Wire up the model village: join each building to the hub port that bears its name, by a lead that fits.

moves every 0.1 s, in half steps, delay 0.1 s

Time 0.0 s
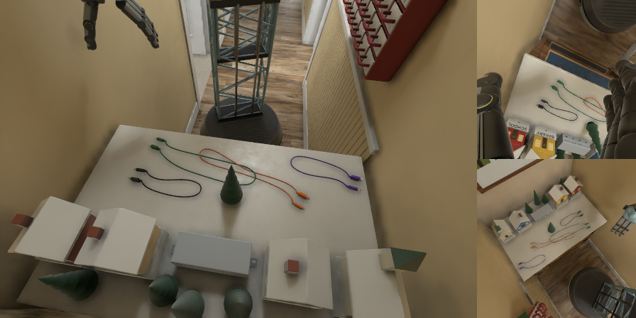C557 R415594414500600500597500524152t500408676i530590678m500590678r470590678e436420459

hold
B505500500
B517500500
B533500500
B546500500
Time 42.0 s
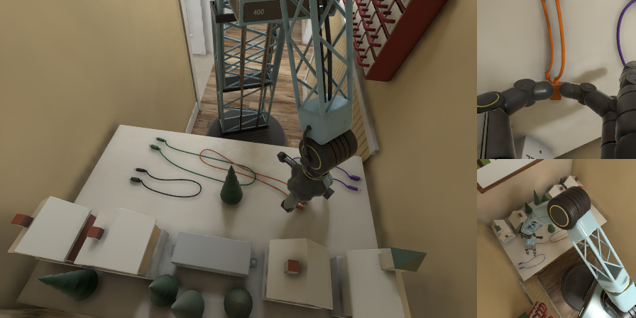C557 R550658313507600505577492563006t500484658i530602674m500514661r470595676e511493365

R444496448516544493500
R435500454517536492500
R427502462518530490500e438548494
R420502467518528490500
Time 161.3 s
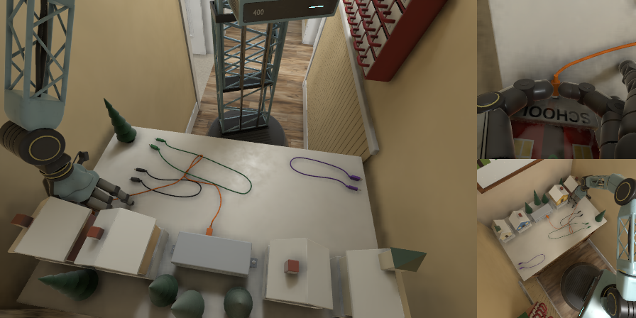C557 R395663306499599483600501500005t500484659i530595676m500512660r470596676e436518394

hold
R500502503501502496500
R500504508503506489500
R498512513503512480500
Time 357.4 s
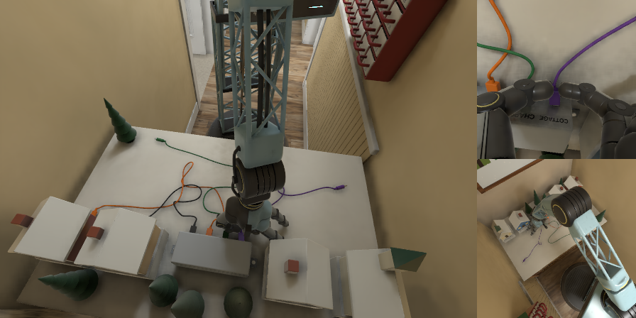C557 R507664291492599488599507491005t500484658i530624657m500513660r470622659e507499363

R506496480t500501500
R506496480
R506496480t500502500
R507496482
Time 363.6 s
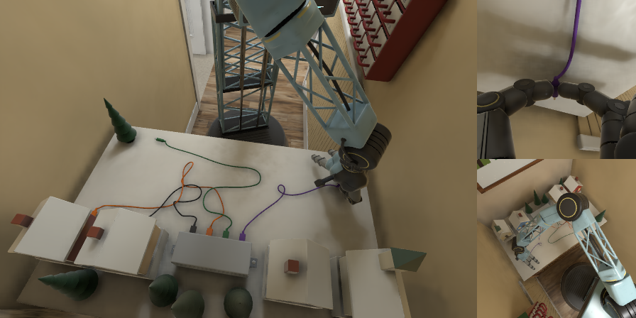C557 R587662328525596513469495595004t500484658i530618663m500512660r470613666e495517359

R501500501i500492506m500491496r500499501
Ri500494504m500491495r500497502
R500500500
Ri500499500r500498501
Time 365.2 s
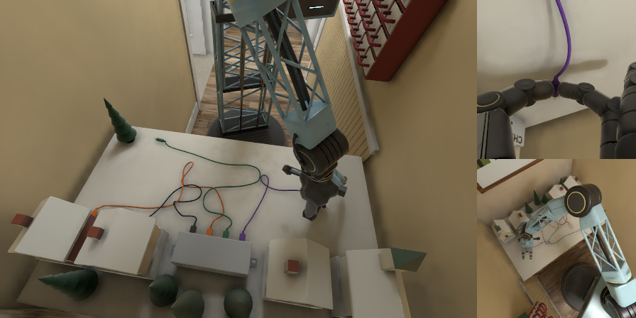C557 R564659310530595495561485578004t500484658i530606672m500511660r470600674e490504365

R441506463503566494500
R440504464503566494500
R445504464501564496500
R452504463501560496500
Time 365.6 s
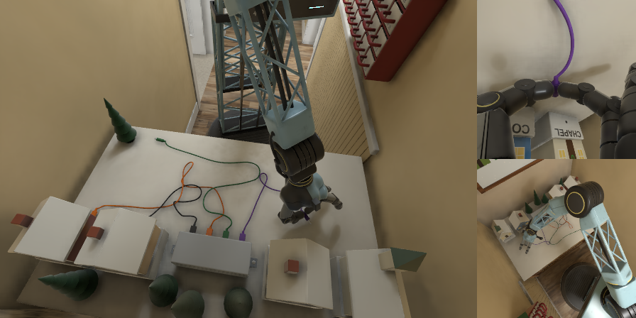C557 R552660302528594483589480541004t500484658i530607671m500511660r470596676e492500366

R462506461500554497500
R474510462500546497500
R486512466499536499500
R493512470499528499500
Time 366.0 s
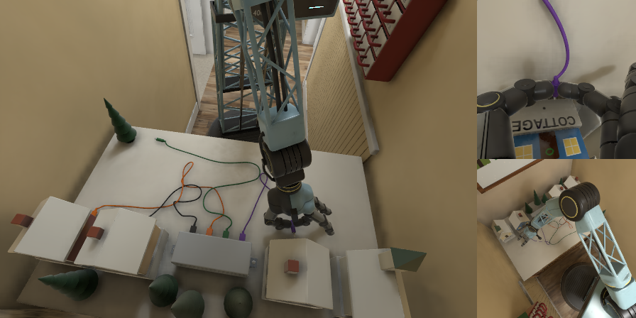C557 R543661293523594473597477503004t500484658i530607671m500511660r470595676e499498365

R497506477499520499500
R502502490
hold
Rt500512492i500501499m500483490r500499501
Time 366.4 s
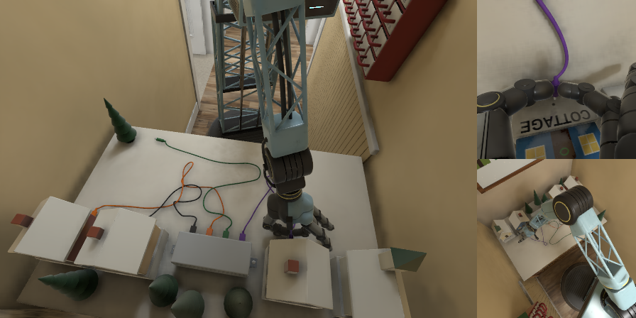C557 R542663289520593470596475488004t500484658i530607671m500511660r470595676e505499363

Rt500509495i500500499m500488494r500498501
R500498497499500501500t500507496m500491496
R499498493497504503500m500491495
R499498490
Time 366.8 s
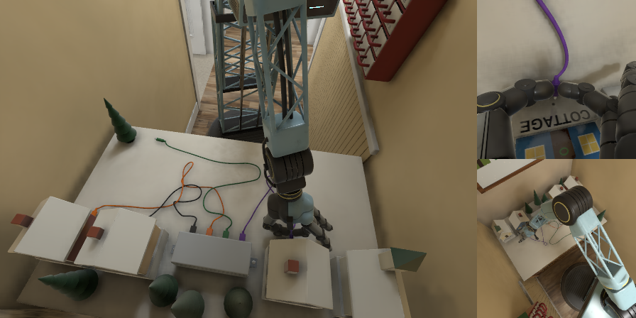C557 R542663288519593469596476488003t500485658i530602674m500512661r470594677e505499363

R499498490t500506496i500506496r500501500
R494498491
R496500493
hold
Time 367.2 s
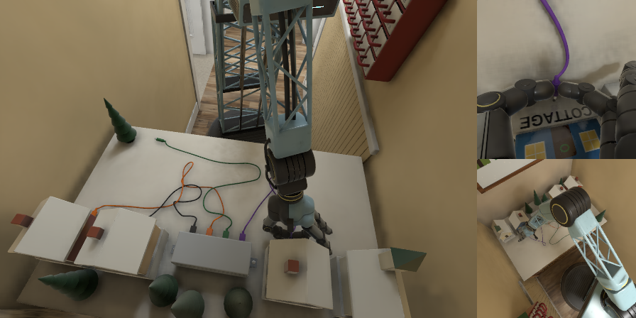C557 R541663286518593468596477487003t500485658i530602674m500512661r470595677e507498363

hold
hold
hold
R501500499
R501500496
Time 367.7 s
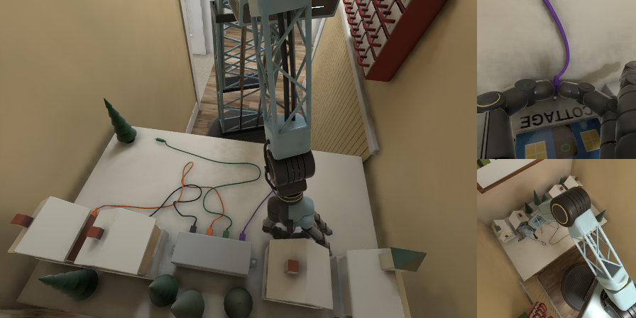C557 R541663286518593468596477487003t500485658i530602674m500512661r470595677e507499363

hold
hold
R499500499
R497500497
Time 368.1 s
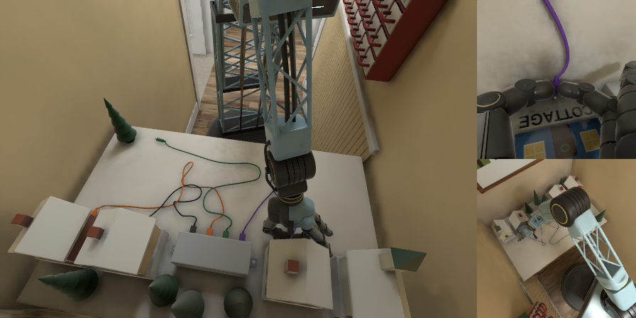C557 R542663285518593468596477487003t500485658i530602674m500512661r470595677e507499363

hold
R499500499
R500500497
R500500494
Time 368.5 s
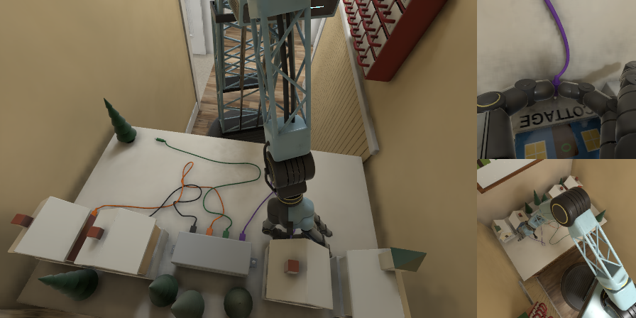C557 R541663285518593468596477487003t500485658i530602674m500512661r470595677e507499363

R500498494
R499498496
R500498494499500499500m500489493
R499500493t500508495i500506496m500487492
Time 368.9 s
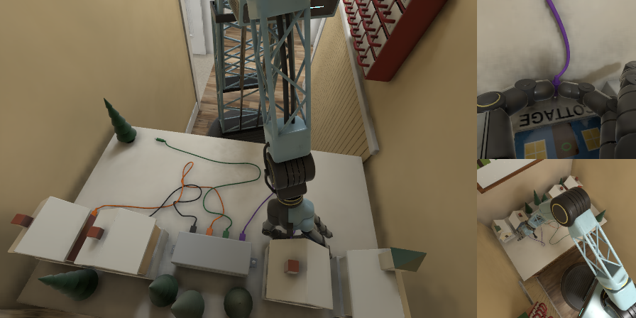C557 R541663284518593468596477487003t500485658i530602674m500512661r470595677e507500363

Rt500509495m500485491
R501498496t500510494m500483490
Rt500511493m500482488
Rt500512492m500480487
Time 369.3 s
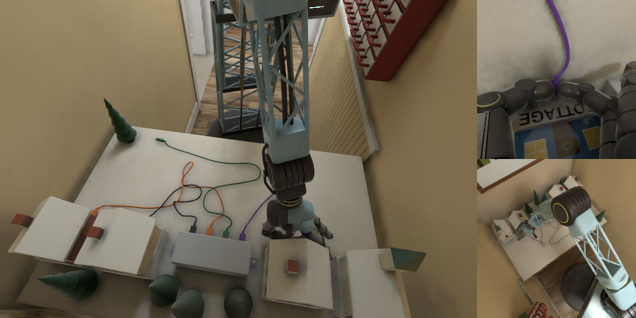C557 R541663283519593468596476487003t500485658i530603673m500512661r470595677e506500363

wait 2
R500500497
R501500496
R500500494
R500500494497500500500
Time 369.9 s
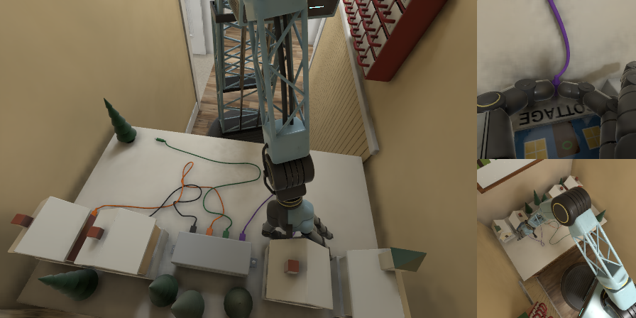C557 R541663283519593468596476487003t500485658i530603673m500512661r470595677e506500363

R499500493
R500500492
R500500492499500501500
R499500490
